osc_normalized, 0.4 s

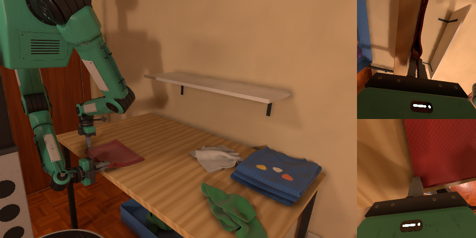R 304 172 17, -1 -4 -100, -9 -99 4, 0. L 269 -74 22, 100 -1 -4, 4 7 100, 5. Base. Camera -230 -973 584, 70 64 -32, 69 -72 4

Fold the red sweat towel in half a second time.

[-0.040, -0.010, 0.000, 0.000, 0.000, 0.000, 1.00, 0.000, 0.000, 0.000, 0.000, 0.000, 0.000, 0.93, 0.000, 0.000, 0.000]
